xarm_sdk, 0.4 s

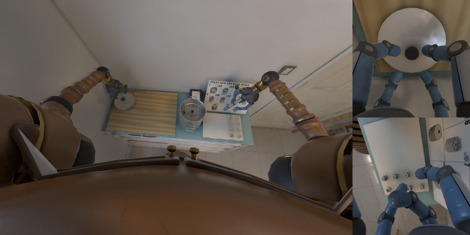R 593 -417 244, -10 24 -96, 54 -80 -26, 96, tips 0 -141 158, 24 0 179, 0 -26 113, -24 0 179. L 668 585 123, 0 0 -100, -70 -71 0, 64, tips 0 42 179, 41 0 179, 0 -41 179, -41 0 179. Base. Camera 96 6 1050, 39 4 -92, 10 -100 0
right.set_servo_cartesian([592.5, -416.5, 243.9, -164.9, -2.8, 33.0])
right.set_gripper_position(417)
right.move_thumb(0.0, -141.3, 158.2)
right.move_index(24.4, 0.2, 178.8)
right.move_middle(0.0, -25.9, 113.1)
right.move_ring(-24.1, -0.4, 178.9)
left.set_servo_cartesian([667.9, 585.5, 123.4, 179.9, -0.1, -44.8])
left.set_gripper_position(277)
left.move_thumb(0.0, 41.9, 179.1)
left.move_index(41.2, 0.1, 179.0)
left.move_middle(-0.2, -41.4, 179.2)
left.move_ring(-41.5, 0.0, 178.8)
base.move(0.0, 0.0, 0.0)

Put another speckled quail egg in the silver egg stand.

right.set_servo_cartesian([603.6, -475.0, 164.5, -166.0, -2.8, 36.8])
right.set_gripper_position(414)
right.move_thumb(0.0, -141.5, 157.9)
right.move_index(24.5, 0.2, 179.2)
right.move_middle(0.0, -25.8, 113.0)
right.move_ring(-24.1, -0.4, 179.3)
left.set_servo_cartesian([667.9, 585.5, 123.4, 179.8, -0.1, -44.8])
left.move_thumb(0.0, 42.0, 179.1)
left.move_index(41.9, 0.1, 179.4)
left.move_middle(-0.2, -41.5, 179.2)
left.move_ring(-41.7, 0.0, 179.4)
base.move(0.0, -0.1, 0.0)
